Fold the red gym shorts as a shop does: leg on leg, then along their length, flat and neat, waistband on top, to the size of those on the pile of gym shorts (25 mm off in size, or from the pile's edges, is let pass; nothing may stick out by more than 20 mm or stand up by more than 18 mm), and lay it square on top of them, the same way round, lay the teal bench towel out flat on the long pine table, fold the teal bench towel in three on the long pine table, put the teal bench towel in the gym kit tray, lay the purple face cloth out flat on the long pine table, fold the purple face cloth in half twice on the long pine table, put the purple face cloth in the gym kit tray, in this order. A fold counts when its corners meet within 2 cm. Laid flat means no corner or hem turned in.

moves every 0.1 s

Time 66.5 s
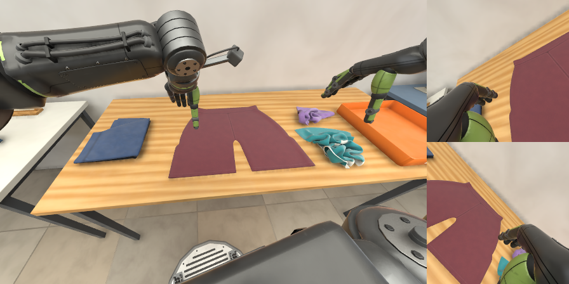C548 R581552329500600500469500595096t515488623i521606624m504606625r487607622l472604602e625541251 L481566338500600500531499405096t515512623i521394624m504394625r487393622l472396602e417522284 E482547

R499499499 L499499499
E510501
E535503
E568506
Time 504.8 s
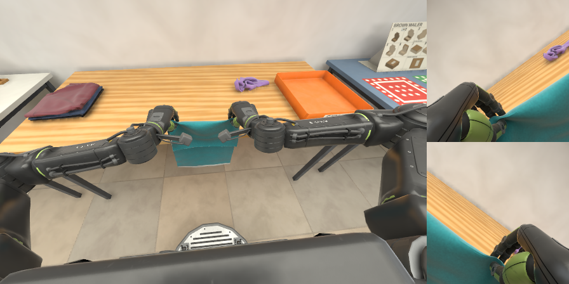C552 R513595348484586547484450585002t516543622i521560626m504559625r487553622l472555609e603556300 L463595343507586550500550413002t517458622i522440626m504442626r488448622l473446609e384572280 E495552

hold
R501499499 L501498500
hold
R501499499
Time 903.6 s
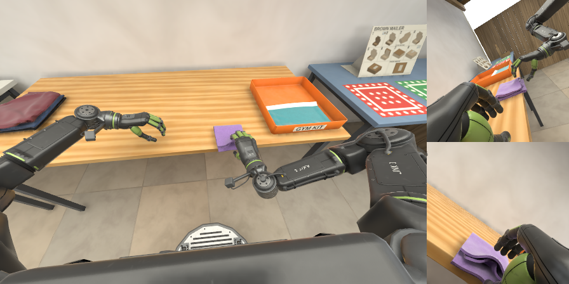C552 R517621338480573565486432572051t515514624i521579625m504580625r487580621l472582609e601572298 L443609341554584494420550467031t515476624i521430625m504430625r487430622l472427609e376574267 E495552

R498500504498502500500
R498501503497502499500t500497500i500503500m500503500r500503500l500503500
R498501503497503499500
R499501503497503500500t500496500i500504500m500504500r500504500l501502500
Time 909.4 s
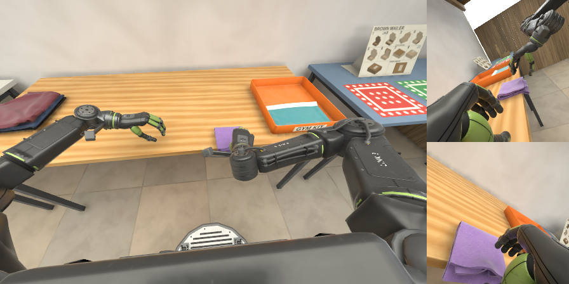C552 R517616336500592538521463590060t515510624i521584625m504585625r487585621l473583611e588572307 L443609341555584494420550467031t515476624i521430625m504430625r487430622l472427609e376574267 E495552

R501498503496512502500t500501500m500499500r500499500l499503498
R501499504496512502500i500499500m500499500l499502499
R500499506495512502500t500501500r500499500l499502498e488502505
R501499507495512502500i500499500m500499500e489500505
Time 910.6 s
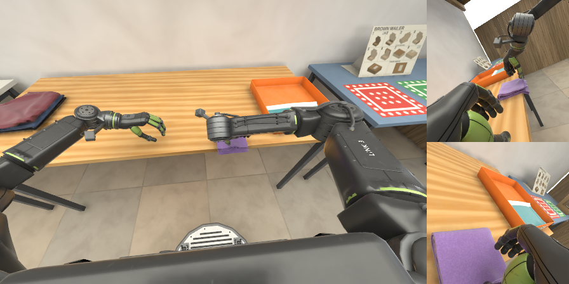C552 R518616345505599515570485570055t515512624i521582625m504582625r488582621l472584609e574565315 L443609341555584494420550467031t515476624i521430625m504430625r487430622l472427609e376574267 E495552

R501499506498513503500e490492504
R501499507498512503500e489492504
R501500507498512503500t500501500e490496503
R500500507499512503500t499500500e492499502
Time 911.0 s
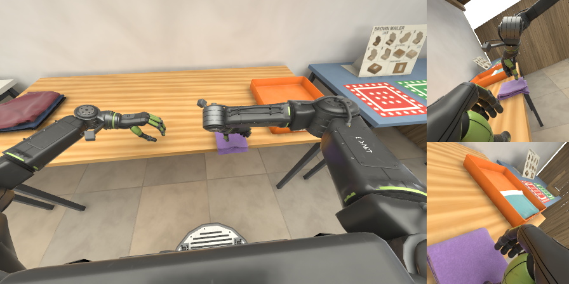C552 R517617348504599512582490556054t515513624i521581625m504581625r488582621l472584609e570562316 L443609341555584494420550467031t515476624i521430625m504430625r487430622l472427609e376574267 E495552

R501501507499512502500e492498502
R501502506499511502500e490493503
R501502505499511502500t500501500i500499500r500499500l500499500e491491503
R501502505499511502500t501500500m500499500e493491502
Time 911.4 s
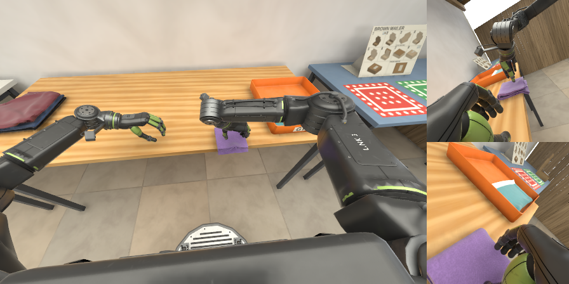C552 R517618351503600509591494541053t515513624i521581625m504581625r488582621l472583609e567560317 L443610341555584494420550467031t515476624i521430625m504430625r487430622l472427609e376574267 E495552

R500502504499510503500e493491502
R501502503499510503500e493491502
R501503502499509502500e492491502
R501504501499507501500
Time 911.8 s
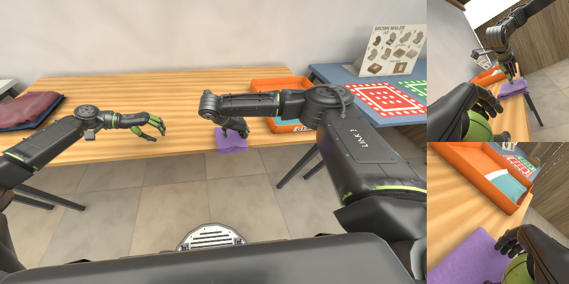C552 R517619352501600508596497528053t515513624i521581625m504580625r488581621l472583609e564555318 L443609341555584494420550467031t515476624i521430625m504430625r487430622l472427609e376574267 E495552

R501507500500506501500e494498501
R501513499e494497501
R501517499
R501512499
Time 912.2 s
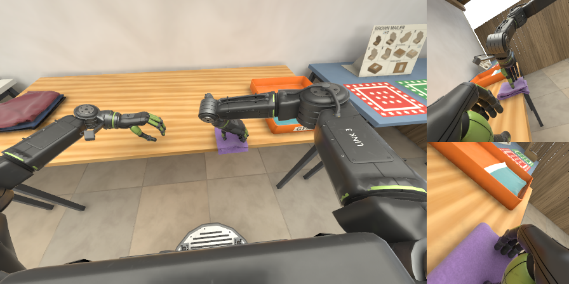C552 R517625352500600507597498524053t515513624i521581625m504580625r488581621l472583609e561555318 L443609341555584494420550467031t515476624i521430625m504430625r487430622l472427609e376574267 E495552

hold
Rt499500500
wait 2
R501500501
R501500503
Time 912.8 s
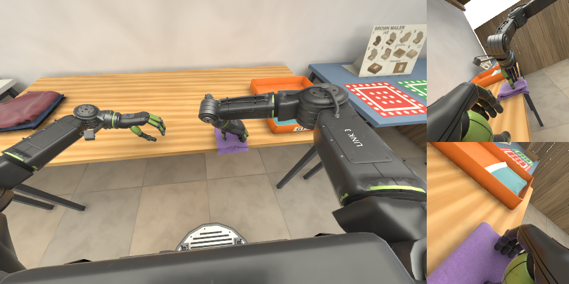C552 R517625353500600507597498524053t514513624i521581625m504580625r488581621l472583609e561556318 L443609341555584494420550467031t515476624i521430625m504430625r487430622l472427609e376574267 E495552

R501500505
R501500506m500501500
R501500506t501500500
R500500507
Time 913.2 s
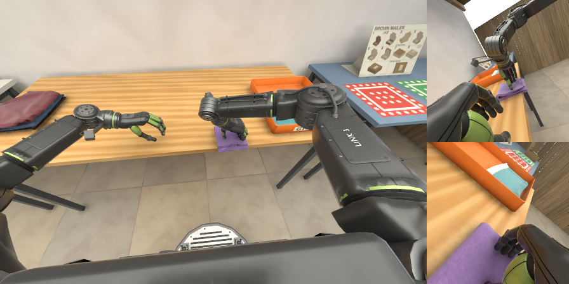C552 R517625356500600507597498524053t514513624i521580625m504581625r488581621l472583609e560556318 L443609341555584494420550467031t515476624i521430625m504430625r487430622l472427609e376574267 E495552

R500500507
R500500507t502501500
R500500508
R500500508
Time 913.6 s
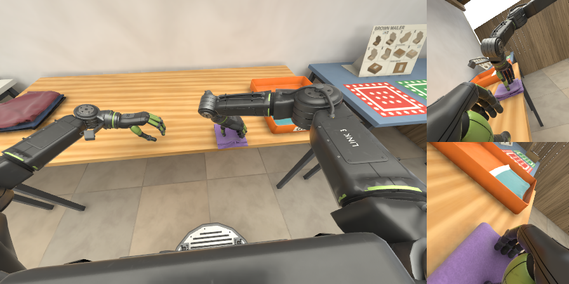C552 R516625359500600507597498524053t515513624i521580625m504581625r488581621l472583609e559556319 L443609341555584494420550467031t515476624i521430625m504430625r487430622l472427609e376574267 E495552

R501500507t502500501
R501500507
R500500507
R500500506
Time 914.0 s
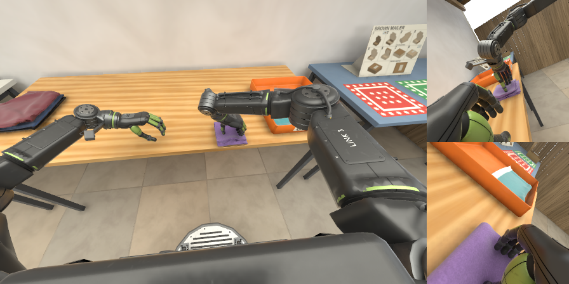C552 R516625362500600507597498524053t515513625i521580625m504581625r488581621l472583609e557556319 L443609341555584494420550467031t515476624i521430625m504430625r487430622l472427609e376574267 E495552

R500500505i501500500
R501500504
R501500502
Rt501501499
Rm501500500
hold
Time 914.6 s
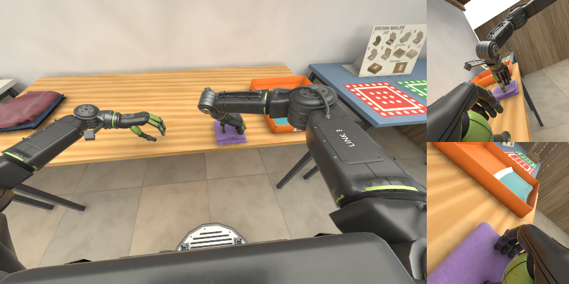C552 R516625364500600507597498525053t515513624i522581625m504581625r488581621l472583609e556556319 L443609341555584494420550467031t515476624i521430625m504430625r487430622l472427609e376574267 E495552

R501499500i499500501
R501496500i499500500
R501493499m500500501
R502491498
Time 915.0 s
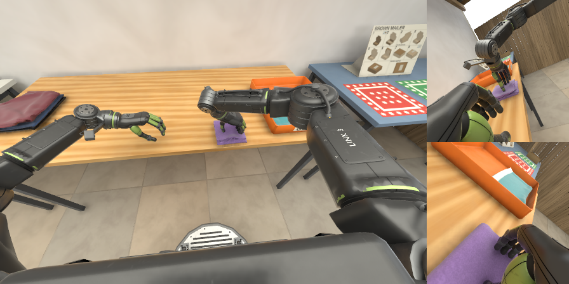C552 R516624364500600507597498525052t516514624i521580625m505581626r488581621l472583609e556556319 L443609341555584494420550467031t515476624i521430625m504430625r487430622l472427609e376574267 E495552

R502490498t500501500i500499500m499500500r500496500l500496500
R501490497t499500500m499499499r500499500l500499500e500491500
R501492495t499501500r500496500l500496500e501494500
R503494492m500499500r500501500l500501500e504497500
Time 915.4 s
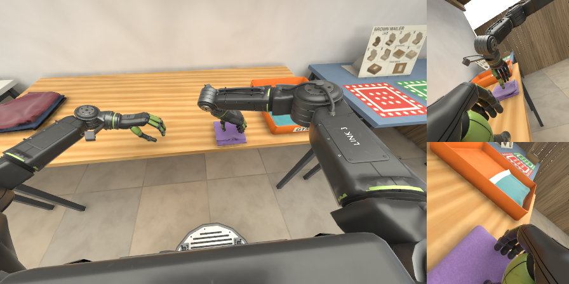C552 R516621363500600508597498524051t515514624i521580626m504580625r488578621l472580609e557554319 L443610341555584494420550467031t515476624i521430625m504430625r487430622l472427609e376574267 E495552

R505496487e507497500
R507495484500500499500t500505500i500497500m500499500r500501500
R508497482t500500501i500499500m501500500e510496499
R507497483t500504500i500497500m500498500e508493499 Le501499501
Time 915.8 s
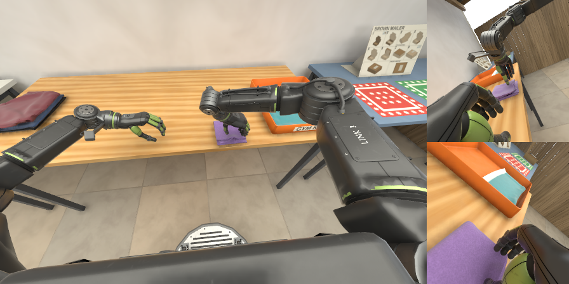C552 R519620356501600508597497525048t515516624i521578626m504579625r488579621l472581609e561552318 L443609341555584494420550467031t515476624i521430625m504430625r487430622l472427609e376574267 E495552

R506498485t500499500i500501500m500499500e506491499
R504500490t500499500e501495500
Ri500501500
hold
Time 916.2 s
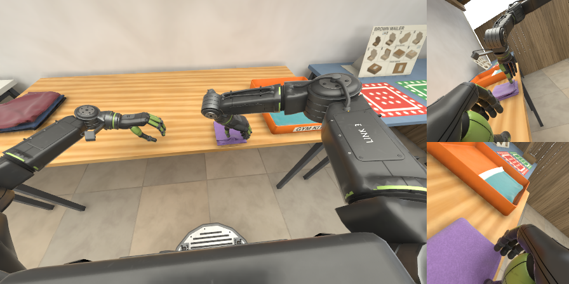C552 R520620353501600508597497525048t515516624i521578626m504578625r488579621l472581609e563550318 L443610341555584494420550467031t515476624i521430625m504430625r487430622l472427609e376574267 E495552

hold
hold
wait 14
R500499498502499500500t500499500i500501500m500501500r500501500
R499499497503497500500t500498500i500502500m500502500r500502500l500502500
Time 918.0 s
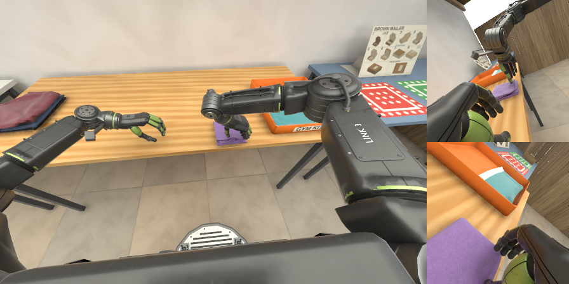C552 R520620353501600508597496525048t515515625i521578626m504578625r488579621l472581609e563550318 L443610341555584494420550467031t515476624i521430625m504430625r487430622l472427609e376574267 E495552

R498500497504495500500
R498501497504495501500t500497500i500503500m500503500r500503500l500503500
R498501497505495501500
R498501497505494501500t500496500i500503500m500503500r500503500l500502500
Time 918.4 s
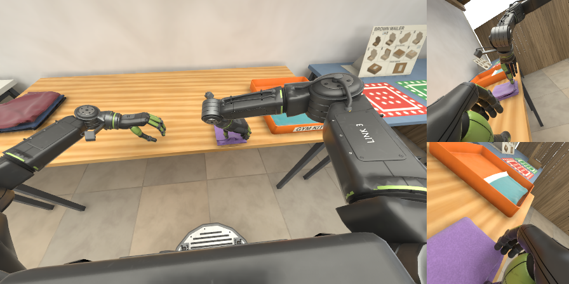C552 R519620352500599515595495532054t515513625i521581626m504581625r488582621l472584609e564549318 L443610341555584494420550467031t515476624i521430625m504430625r487430622l472427609e376574267 E495552

R498502497505493500500l500502500
R499503497505493500500t500496500i500503500m500504500r500503500l501501501
R499503497506493501500m500503500
R500503497506494501500i500502500l500502500
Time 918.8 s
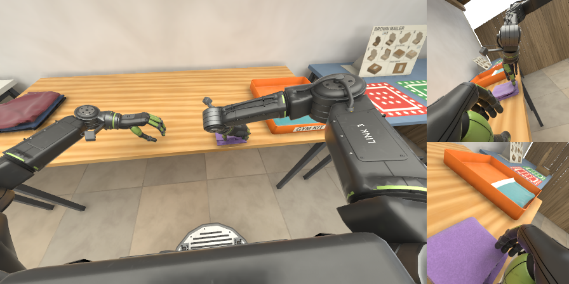C552 R517622352497597522591493541061t515509625i521584626m504585625r487585621l473586610e566550318 L443610341555584494420550467031t515476624i521430625m504430625r487430622l472427609e376574267 E495552

R501503498
R501504499501500499500
R501505499501501499500
R500505499501501499500
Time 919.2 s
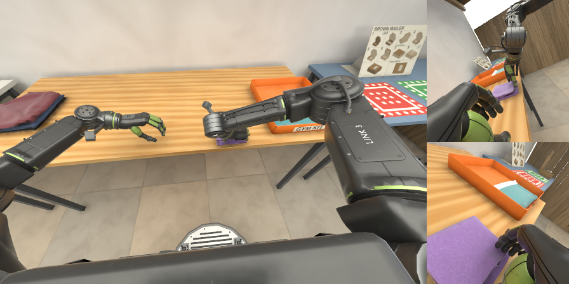C552 R517624351497597526590491543062t515508625i521585626m504586625r487586621l472588609e565551318 L443610341555584494420550467031t515476624i521430625m504430625r487430622l472427609e376574267 E495552

R501504499
R501504499
R501503499
R501502500
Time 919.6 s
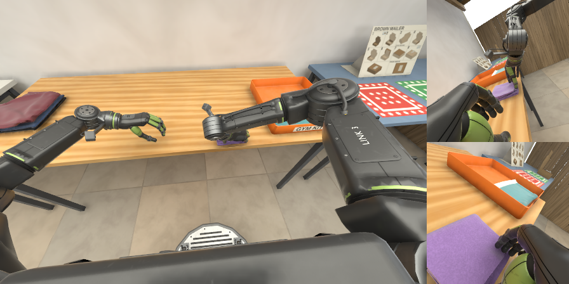C552 R517626351498597526590490542062t515508625i521585626m504586625r487586621l472588609e565552318 L443610341555584494420550467031t515476624i521430625m504430625r487430622l472427609e376574267 E495552

R501502500
R501502500
R501501500500501500500
hold
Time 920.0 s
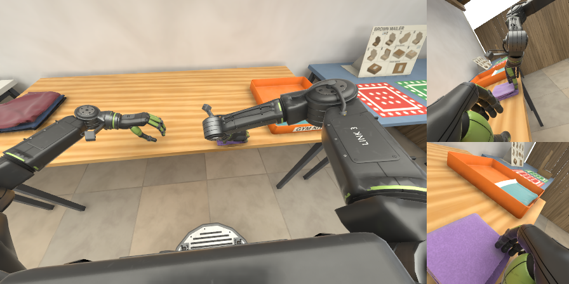C552 R517626352498597526590490542062t515508625i521585626m504585625r487586621l472588609e564553318 L443610341555584494420550467031t515476624i521430625m504430625r487430622l472427609e376574267 E495552

R501500499500500500500t501500500
hold
hold
R501501500501500499500m500500501e495498501
Rt500499500i500502500m500502501r500502500l500501500
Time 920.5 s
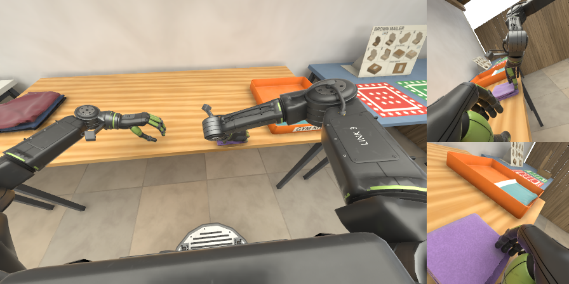C552 R517626352499596526590489542062t515508624i521585626m504585625r487586621l472588609e564552318 L443610341555584494420550467031t515476624i521430625m504430625r487430622l472427609e376574267 E495552

R500500499500501499500t500498500
R499501499500502500500t500496500i500503500m500504500r500503500l500502500
R499501499500502501500m500504500
R499500499500502501500t500494500i500503500m500506500r500503500l500503499
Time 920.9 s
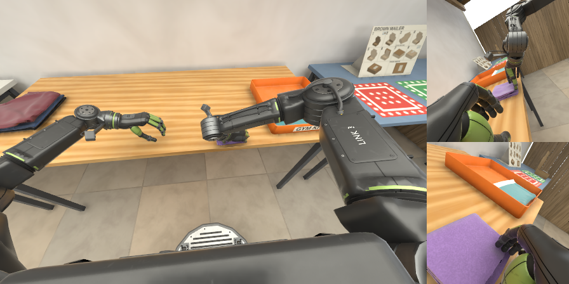C552 R517626352500596527591489540065t515508624i521588626m504587625r487588621l472590609e563552318 L443609341555584494420550467031t515476624i521430625m504430625r487430622l472427609e376574267 E495552

R499500499500502500500t501493500l500502499
R499501499500502500500t501491499i500503500m500507500r500504500l500504499
R499501499500502501500t501492499m500506500
R498500499499502501500t501490499i500503500m500507500r500503500l500503499
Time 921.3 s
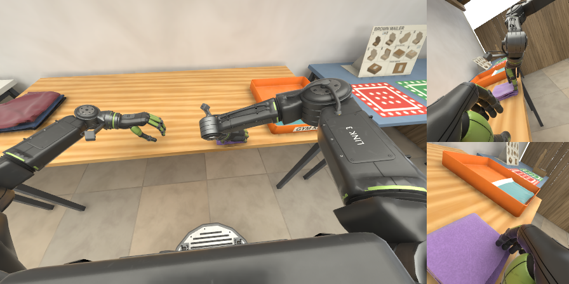C552 R516626352500596527592490537073t515503624i521591626m504592625r487592621l472593608e562553318 L443609341555584494420550467031t515476624i521430625m504430625r487430622l472427609e376574267 E495552

Rt500491499i500503500r500502500
R499500499500501500500
Rm499502500
R500500499500501501500t500500501m499502500r500497500l500497501
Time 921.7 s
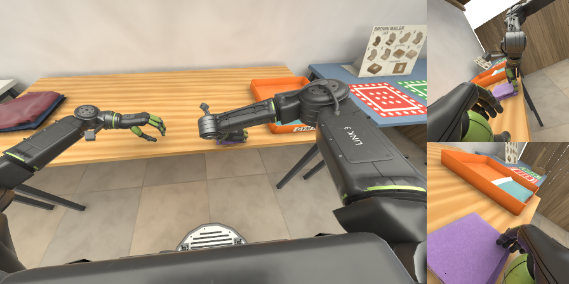C552 R515626351500597526593490536084t515496624i521593626m504596625r487594622l472595607e561553318 L443609341555584494420550467031t515476624i521430625m504430625r487430622l472427609e376574267 E495552

Rt500509501i500498500m500499500r500496500
Rt500514501i500495500m500497500
Rt501519501i500493501m500495500
Ri500493500m500494500r500498500l500499501
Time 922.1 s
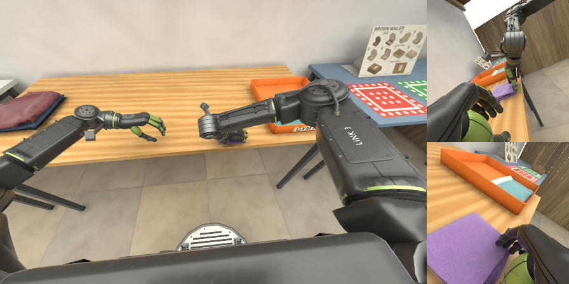C552 R515626351500597526593491536070t515508625i521590626m504595625r487590621l472592608e561553318 L443609341555584494420550467031t515476624i521430625m504430625r487430622l472427609e376574267 E495552

Rt500507500m500494500r500496500l500496501
Ri500496499m500494500r500495500l500494501
Rt500502499i500496500m500494500r500493500l500493500
Rm500494500r500494500l500497499
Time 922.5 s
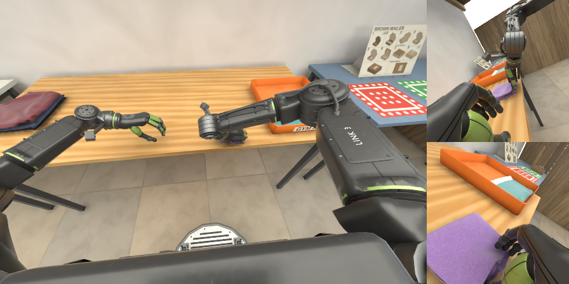C552 R515626351500597526593491536057t516515625i521584625m504589625r487585621l473584611e561553318 L443609341555584494420550467031t515476624i521430625m504430625r487430622l472427609e376574267 E495552

Rt500501499i500497500m500495500r500495500l500497499
Rm500495500r500496500l500498499
Rt499499500i500498500r500496500l500497500
R501500500
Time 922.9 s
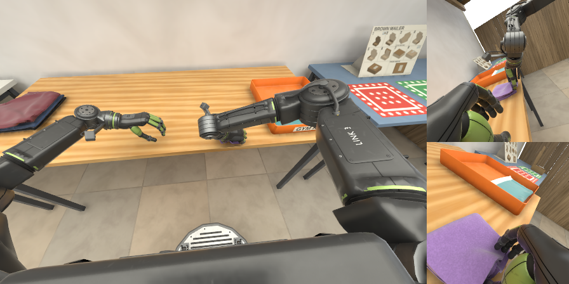C552 R515626351500597526593491536053t516515624i521581625m504585625r487579622l473580609e561553318 L443609341555584494420550467031t515476624i521430625m504430625r487430622l472427609e376574267 E495552

Rm500497500r500498500l500498500
hold
Rr500499500
R501499498
R501498498r500499500
R501496498
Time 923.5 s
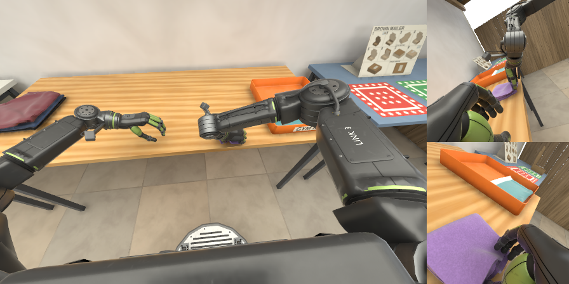C552 R515626351500597526593491536052t515515624i521580626m504584625r488576622l473578609e561553318 L443609341555584494420550467031t515476624i521430625m504430625r487430622l472427609e376574267 E495552

R501495497i500499500l500499500
R501493496
R501491496
R501488496m500499500r500499500
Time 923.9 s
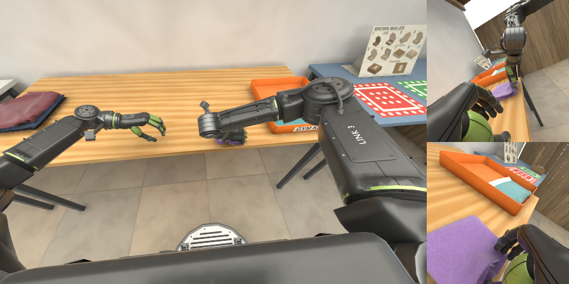C552 R515623350500597526593491536051t515515624i521580626m504582625r488576622l473578609e562552318 L443609341555584494420550467031t515476624i521430625m504430625r487430622l472427609e376574267 E495552

R501487497500498499500t500499500r500501500l500501500
R501488499498493498500t500495500i500504500m500503500r500506500l500505501
R502488500497489498500t500492500i500508500m500505500r500511500l500508501
R503488501497488498500t500491500i500509500m500506500r500512500l501509500
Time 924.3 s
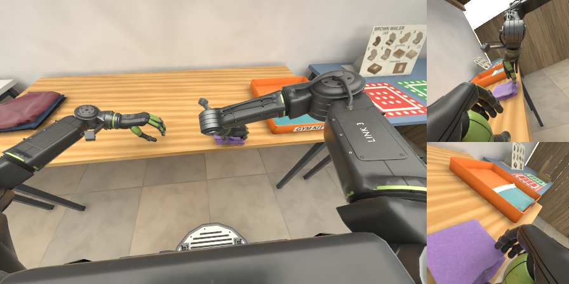C552 R516618350499597523588490546061t515509624i521585626m504586625r488583622l472585610e564548318 L443609341555584494420550467031t515476624i521430625m504430625r487430622l472427609e376574267 E495552

R503489502497489498500t500496500i500504500m500502500r500506500l500506499e507488498
R502490503497489498500e505488498
R502491504497490499500t500504500i500500499r500498500l499500500e506491498
R503491504497492499500t500509500i500498500m500498500e506493498
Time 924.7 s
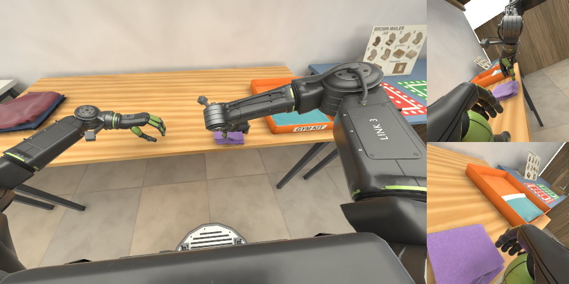C552 R516615351499598518580490560064t515508624i521587625m504587625r488587622l473586610e567544317 L443610341555584494420550467031t515476624i521430625m504430625r487430622l472427609e376574267 E495552

R503493503498494499500t500503500i500501500m500499500r500499500e505494498
Rt500498500i500498500l500500499
hold
Rt500497500
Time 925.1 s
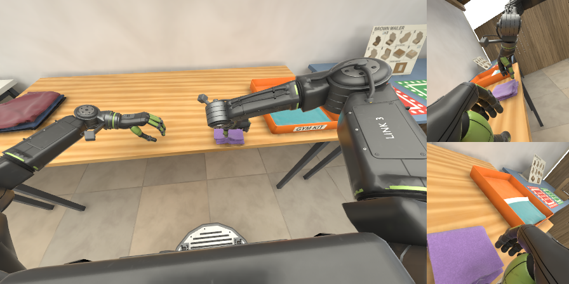C552 R517613352499599517577490563062t515509624i521585625m504586625r488586622l473583611e569542316 L443609341555584494420550467031t515476624i521430625m504430625r487430622l472427609e376574267 E495552

Rl501500500
Rl499505498
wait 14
R502498498501497499500 L506499501501501500500
R503497496502494499500 L512499503
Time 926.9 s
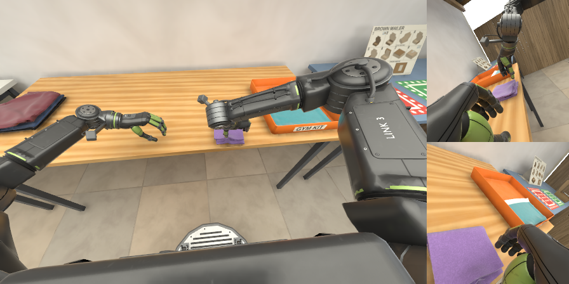C552 R517613352500598518575488565062t515508624i521585625m504586625r488586622l473584610e569541316 L444609342555584494420550468031t515476624i521430625m504430625r487430622l472427609e377574268 E495552

R504496495502493499500 L515500504501501500500
R504496494501493498500 L517501504502502499500
R504496494502492497500 L518501505502502499500
R504497494502490497500m500499500r500499500 L519501506502502500500t500501500i500499500m500499500r500499500l500499500
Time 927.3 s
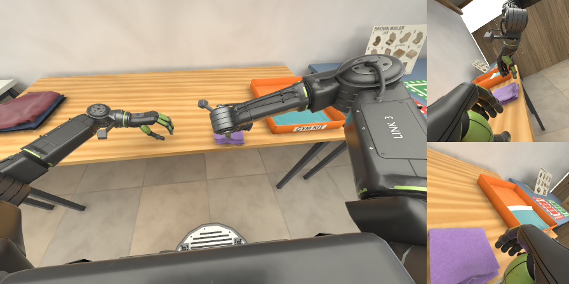C552 R518612350501598521567484573062t515508624i521585625m504586625r488586622l473584611e572540315 L451610344555583495419552471031t515476624i521430625m504430625r487430622l472427609e380576271 E495552

R505497493502490498500 L520501506502502500500
R505498492502490498500 L522502505502502499500
R505498492503489497500e508493496 L522503506503502499500e512504513
R505498491503489497500t500502500i500499500l499503499 L522504506503503499500t500501500e513503514
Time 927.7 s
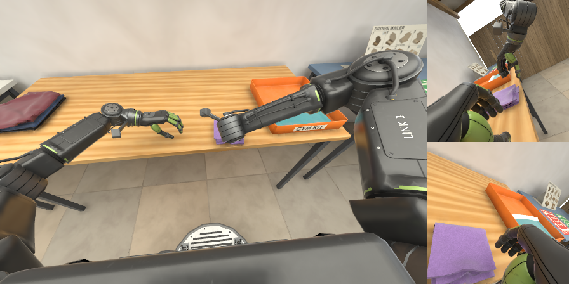C552 R520611347501597525553479582062t515508624i521585625m504585625r488585622l473584611e575538314 L460612347556583496419554476033t515477624i521429625m504429625r487429622l472427609e384579276 E495552

R505498490503489497500t500501500 L523503506503503499500
R505499490503488497500 L524504505502503499500i500499500r500499500
R504499490503488497500 L524504505502502499500
R504500489504488498500m500499500r500499500l499503499 L524505504503502499500m500499500l500499500
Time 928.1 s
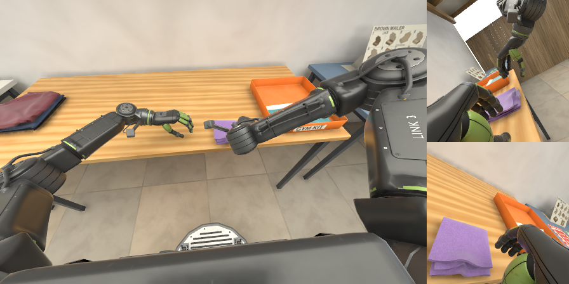C552 R521611343500596529537473589061t515509624i521585625m504585625r488585622l473584611e579536312 L470614350557582496419556481034t515478624i521429625m504429625r487428622l472427609e390581282 E495552

R504501489505489498500 L523505504503502499500
R504502489505489498500t500501500i500499500 L523505504502503499500
R504503488505489498500 L522506505502503499500
R504504488505489498500e514512496 L522506504503502499500t500501500
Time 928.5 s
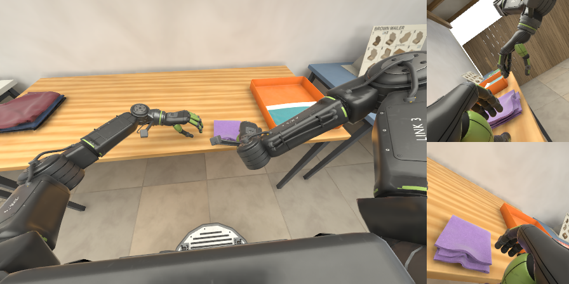C552 R523612339498593536521465591059t515510624i521584625m504584625r488585622l473583611e583537310 L480617352558581496419558486034t515478624i521429625m504428625r487428622l472426609e397584287 E495552

R503505488504489498500e520521494 L522506503502502498500
R503505488504490499500t500501500i500499500r500499500l499503498e519522493 L521507503502502498500
R503505488505491499500m500499500e518521493 L519507503502502499500
R503506489505491499500e517519492 L518506502502502499500i500499500m500499500r500499500l500499500
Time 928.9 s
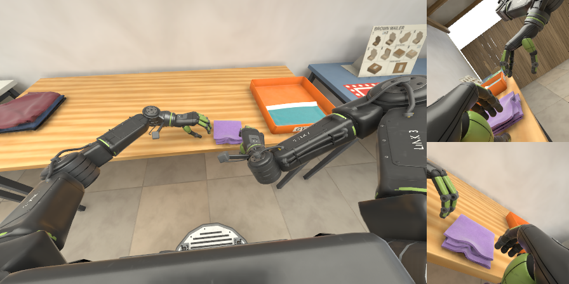C552 R524614334494591542507459591058t515510624i521583625m504584625r488584622l473583611e591546308 L488620354560580497420560490035t515478624i521428625m504428625r487428622l472426609e404587290 E495552

R503507490504491498500l499503498e514515492 L517507501502502499500
R502505490504492498500e514512493 L515506501502501499500
R501504491503493499500e512512493 L513505502502501499500
R501504492502494500500e510509493 L511504501502501499500
